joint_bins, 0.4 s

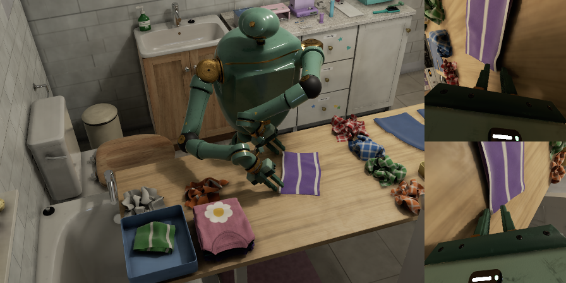R joints 51 31 -39 97 90 -82 -94, 578 -100 29, 28 62 -73, 30 67 68, 24. L joints 107 -21 -118 93 139 -130 135, 372 -10 30, 28 62 -73, -29 -67 -68, 24. Torso joints 236. Base. Camera 1736 -585 1243, -77 16 -62, 26 96 -7

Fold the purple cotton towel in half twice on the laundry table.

143 137 120 140 136 107 159 55 136 137 145 140 128 133 123 55 128 128 128 128
